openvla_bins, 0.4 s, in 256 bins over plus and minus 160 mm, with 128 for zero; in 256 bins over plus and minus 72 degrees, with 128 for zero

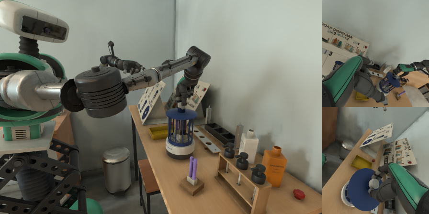R 89 -8 692, -1 95 30, -15 -30 94, 27, tips 16 26 124, 24 68 125, 7 67 125, -9 40 59, -22 39 53. L -135 -193 879, 46 60 -66, -87 17 -46, 72, tips 15 12 123, 15 -106 124, 6 -44 74, -10 -40 67, -21 -39 60. Camera 442, 0 -95 -31

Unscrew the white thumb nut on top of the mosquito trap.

129 127 128 127 206 153 98 127 125 128 128 132 128 128 132 128 128 128 130 128 128 130 128 128 128 128 128 128 190 128 128 128 128 128 128 128 128 128 128 128 128 128 128 128
